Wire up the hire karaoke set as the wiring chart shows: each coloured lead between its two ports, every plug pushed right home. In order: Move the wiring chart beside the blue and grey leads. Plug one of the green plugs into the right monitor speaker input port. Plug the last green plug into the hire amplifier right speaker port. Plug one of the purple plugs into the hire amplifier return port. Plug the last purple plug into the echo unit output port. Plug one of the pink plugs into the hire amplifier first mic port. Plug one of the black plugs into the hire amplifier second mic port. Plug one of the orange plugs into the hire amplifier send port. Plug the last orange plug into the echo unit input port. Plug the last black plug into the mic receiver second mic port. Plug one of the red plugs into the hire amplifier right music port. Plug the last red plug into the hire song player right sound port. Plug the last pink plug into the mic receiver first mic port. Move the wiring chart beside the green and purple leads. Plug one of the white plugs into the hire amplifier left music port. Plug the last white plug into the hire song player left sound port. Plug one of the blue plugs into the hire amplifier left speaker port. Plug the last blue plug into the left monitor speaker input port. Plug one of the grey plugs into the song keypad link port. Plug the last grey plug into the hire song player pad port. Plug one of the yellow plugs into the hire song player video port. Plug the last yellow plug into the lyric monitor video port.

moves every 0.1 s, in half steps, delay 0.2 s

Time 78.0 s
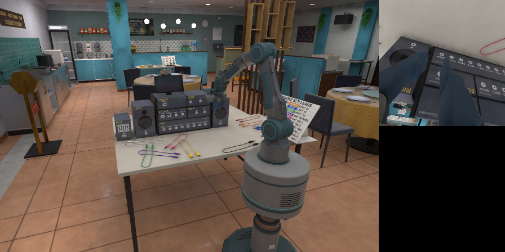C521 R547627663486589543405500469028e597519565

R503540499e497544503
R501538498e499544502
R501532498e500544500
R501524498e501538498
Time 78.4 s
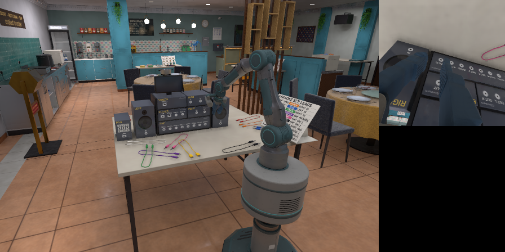C521 R547636663486589543405500469028e597528565

R503514499
R503506499e499512504
hold
hold
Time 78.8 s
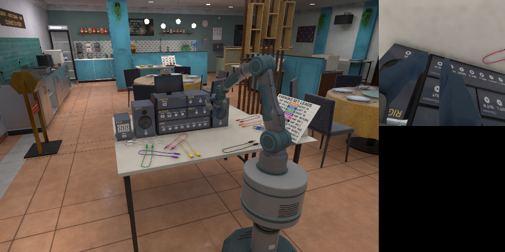C521 R547640663486589543405500469028e598535564

hold
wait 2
E493486
E480461
E467434
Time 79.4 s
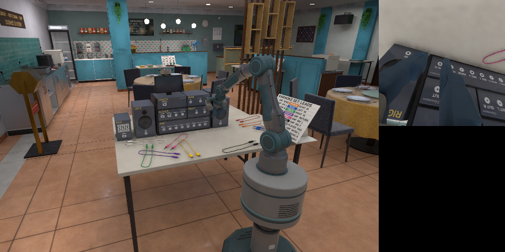C521 R547641663486589543405500469028e598535564

E461423
E468436
hold
hold
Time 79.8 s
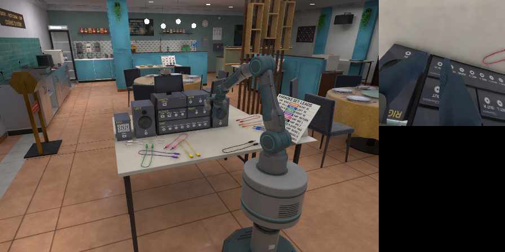C521 R547641663486589543405500469028e598535564

hold
hold
hold
hold
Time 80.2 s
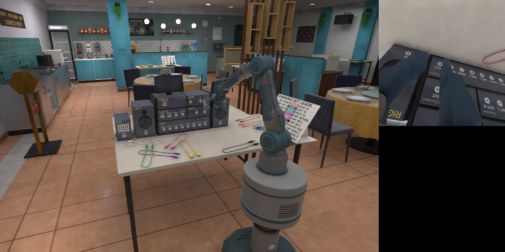C521 R547641663486589543405500469028e598535564

hold
R483500488500502500503
R461502477498502499503
R440504466496502499503
R429504461494502498503
R423504457494502498495
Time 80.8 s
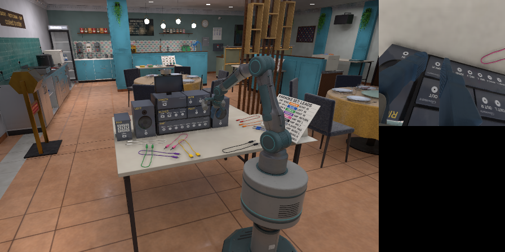C521 R543641661487589543405500470028e596536564

R423504457496502499500
R422504460496502501500
R423504458494502500500
R423504458494502500500
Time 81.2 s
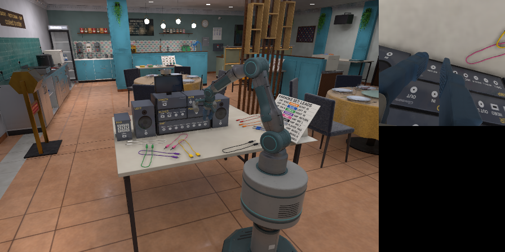C521 R527643653489591540404501472026e589538564

R422502459496502499500
R420504459496502499500
R419508456494502500500
R421508457494502500500
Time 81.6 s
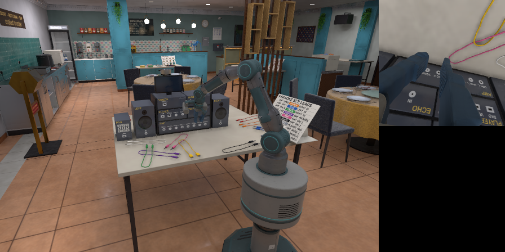C521 R510644645491592537404501474026e580541565

R422506458494502500500
R422506459496502501500
R422506459496504501500
R423508460
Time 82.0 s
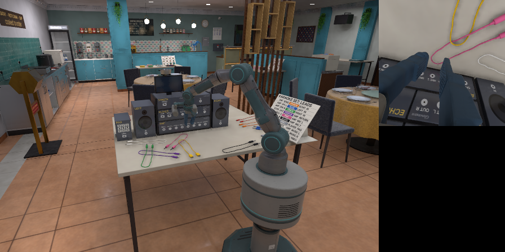C521 R493646636492594533403501476026e569546565

R423512463496502499500
R423518461498502500500
R421522461500504502500
R421522459500504502500
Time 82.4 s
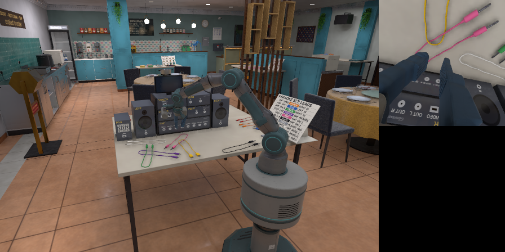C521 R476648628494595531402501478026e558553565

R423524459500504502500
R425524460500504502500
R424522460
R426520463500504502500
